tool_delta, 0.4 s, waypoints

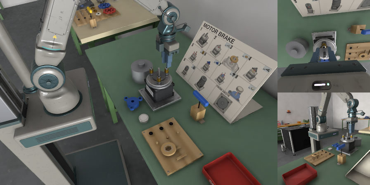R 81 546 743, -1 100 0, 44 1 -90, 28. Base. Camera 737, -6 70 72, 100 8 0

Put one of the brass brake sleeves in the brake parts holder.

R500500538500501500500 B500500500
